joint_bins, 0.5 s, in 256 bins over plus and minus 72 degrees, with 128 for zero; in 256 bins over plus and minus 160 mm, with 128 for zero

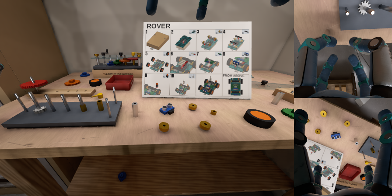R joints 93 17 -47 96 93 -115 8, 354 18 247, 0 0 -100, 0 100 0, 126, tips 0 -73 123, 72 0 123, 0 72 123, -72 0 123. L joints 31 131 -47 143 -73 55 3, 232 438 116, 0 0 -100, 90 -44 0, 32, tips 0 23 123, 23 0 123, 0 -23 123, -23 0 123. Torso joints 404. Base. Head 19 29. Camera 163 31 203, 83 29 -48, 33 -94 0

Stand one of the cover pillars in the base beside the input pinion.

128 128 128 128 128 128 128 255 128 128 128 128 128 128 128 128 128 128 128 128 125 136 109 126 125 113 117 66 128 128 128 128 128 128 128 128 128 128 128 128 128 128 128 128 128 128
